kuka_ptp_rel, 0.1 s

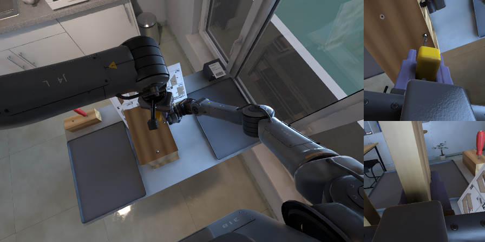R joints 43 19 -85 45 -8 63 37, 505 11 220, 2 100 1, 100 -2 0, 20. L joints 109 3 -108 96 -71 17 149, 434 -37 443, 0 0 -100, -56 -83 0, 26. Torso joints 659. Base. Camera 209 -21 964, 30 -13 -94, -40 -92 0

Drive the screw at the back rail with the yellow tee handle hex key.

R: GRIP(0.1)
L: PTP_REL {A1 -0.13, A2 -0.09, A3 -0.05, A4 -0.06, A5 0.06, A6 -0.11, A7 0.03}
L: GRIP(0.0)
